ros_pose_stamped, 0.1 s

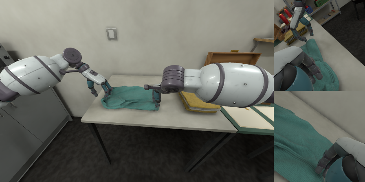R 696 -93 58, -1 0 -100, 100 2 -1, 32, tips 21 32 153, 30 84 155, 6 85 154. L 721 258 87, 1 0 -100, 5 100 0, 48, tips 21 -24 153, 30 -92 155, 6 -92 154. Base. Head 3 35. Camera 266 5 444, 82 4 -58, 5 -100 0
right_pose: {position: {x: 0.6958, y: -0.0931, z: 0.0576}, orientation: {x: -0.701, y: -0.714, z: 0.002, w: 0.001}}
right_gripper: {position: 0.0320}
right_thumb: {thumb_x: 0.0210, thumb_y: 0.0320, thumb_z: 0.1531}
right_index: {index_x: 0.0299, index_y: 0.0843, index_z: 0.1549}
right_middle: {middle_x: 0.0057, middle_y: 0.0845, middle_z: 0.1545}
left_pose: {position: {x: 0.7213, y: 0.2577, z: 0.0868}, orientation: {x: 0.026, y: 1.000, z: -0.002, w: 0.003}}
left_gripper: {position: 0.0477}
left_thumb: {thumb_x: 0.0212, thumb_y: -0.0241, thumb_z: 0.1530}
left_index: {index_x: 0.0300, index_y: -0.0919, index_z: 0.1545}
left_middle: {middle_x: 0.0055, middle_y: -0.0924, middle_z: 0.1543}
base: {forward: 0.0000, left: 0.0000, turn_left: 0.000}
head: {pan: 0.052, tilt: 0.613}

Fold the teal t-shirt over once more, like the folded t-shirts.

right_pose: {position: {x: 0.6964, y: -0.0904, z: 0.0508}, orientation: {x: -0.701, y: -0.713, z: 0.002, w: 0.000}}
right_thumb: {thumb_x: 0.0208, thumb_y: 0.0314, thumb_z: 0.1534}
right_index: {index_x: 0.0299, index_y: 0.0843, index_z: 0.1550}
right_middle: {middle_x: 0.0057, middle_y: 0.0843, middle_z: 0.1544}
left_pose: {position: {x: 0.7213, y: 0.2547, z: 0.0732}, orientation: {x: 0.017, y: 1.000, z: -0.002, w: 0.003}}
left_gripper: {position: 0.0481}
left_thumb: {thumb_x: 0.0213, thumb_y: -0.0237, thumb_z: 0.1530}
left_index: {index_x: 0.0300, index_y: -0.0922, index_z: 0.1545}
left_middle: {middle_x: 0.0056, middle_y: -0.0925, middle_z: 0.1542}
